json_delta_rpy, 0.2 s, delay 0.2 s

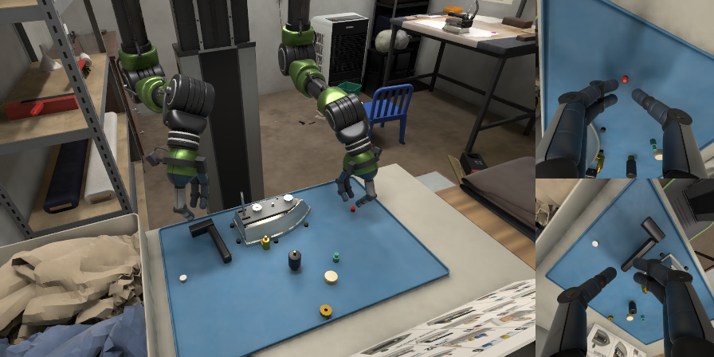R 416 -198 958, 0 -1 -100, -82 58 0, 22, tips 0 -20 146, 12 19 147, -12 19 147. L 426 211 855, -4 -1 -100, 96 29 -4, 18, tips 0 18 145, 12 -17 146, -12 -17 146. Base. Camera 975 -220 1419, -76 26 -59, 36 93 -4

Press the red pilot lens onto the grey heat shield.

{"left": {"position": {"x": -0.2, "y": -0.7, "z": -0.3}, "grip": 0.07, "thumb": {"thumb_x": 0.0, "thumb_y": 0.2, "thumb_z": 0.4}, "index": {"index_x": 0.0, "index_y": -0.7, "index_z": 0.3}, "middle": {"middle_x": 0.0, "middle_y": -0.7, "middle_z": 0.3}}}
